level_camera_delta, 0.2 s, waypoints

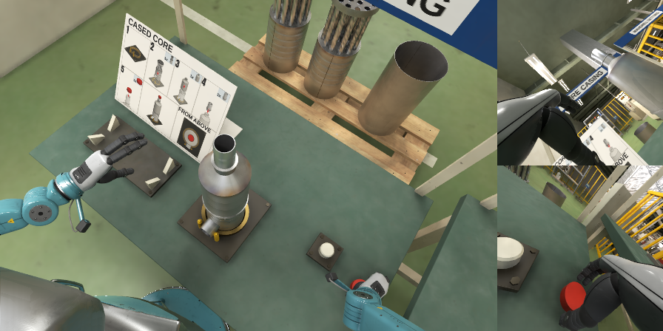R 368 934 80, 0 100 0, 88 0 47, 66, tips 15 6 125, 22 87 125, 4 87 125. L -230 706 353, 66 49 57, -41 87 -27, 96, tips 15 12 123, 21 -106 124, 4 -106 126. Base. Camera 956, 5 90 43, 100 -6 0

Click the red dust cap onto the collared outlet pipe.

R500506499500500500499t500500500i500499500m500499500 L500499500500500500500t500500500i500499500m499499500 B500500500
